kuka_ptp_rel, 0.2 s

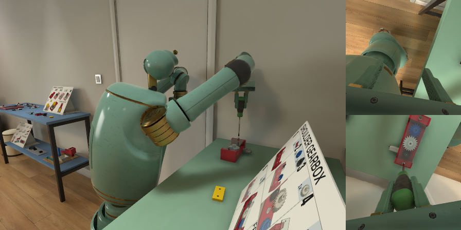R joints 142 7 -105 64 -97 120 -58, 585 -39 228, -1 -1 -100, -95 31 0, 29. L joints 140 23 -84 135 154 -100 1, 306 61 154, 0 0 -100, 63 -78 0, 75. Torso joints 149. Base. Camera -3 -829 399, 28 93 -22, 96 -30 -2

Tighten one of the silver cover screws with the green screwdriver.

R: PTP_REL {A1 0.37, A2 -0.07, A3 -0.71, A4 0.27, A5 0.80, A6 -0.92, A7 -24.22}
R: GRIP(20.1)
